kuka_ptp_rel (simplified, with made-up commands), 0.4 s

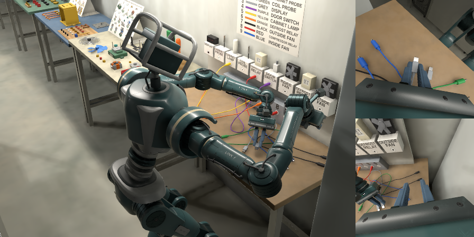R joints 79 87 -55 116 -94 69 19, 477 -380 250, 68 15 -71, 22 -98 1, 29. L joints 86 -10 -100 48 -48 81 -94, 420 -158 51, -51 -36 -78, -57 82 0, 15. Torso joints 327. Base. Camera -543 -1132 1021, 43 73 -53, 85 -52 -4

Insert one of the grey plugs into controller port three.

L: PTP_REL {A1 0.17, A2 -0.02, A3 0.15, A4 0.03, A5 0.02, A6 0.13, A7 0.16}
L: GRIP(0.3)
